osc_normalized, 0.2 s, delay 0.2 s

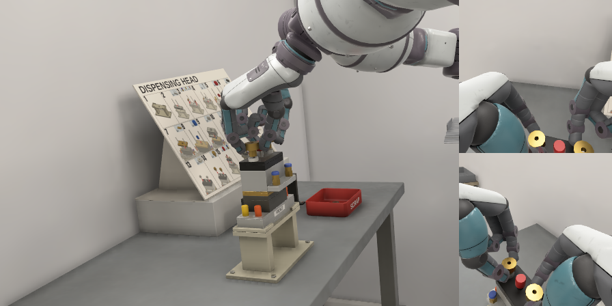R 801 247 232, -27 29 -92, 74 67 -1, 9, tips 21 37 153, 24 78 154, 8 54 90. L 782 318 234, 28 -30 -91, -73 -68 0, 7, tips 22 -38 152, 23 -79 154, 9 -54 89. Camera 199 1113 404, 61 -77 -18, -79 -60 -11

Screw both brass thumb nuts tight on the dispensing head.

[-0.004, -0.002, -0.002, -0.010, -0.004, -0.375, 1.00, 0.000, 0.000, 0.000, 0.000, 0.000, 0.000, 0.000, 0.002, -0.015, 0.002, 0.000, 0.001, -0.005, 0.001, -0.376, 1.00, 0.000, 0.000, 0.000, 0.000, 0.000, 0.000, 0.000, -0.001, -0.017]
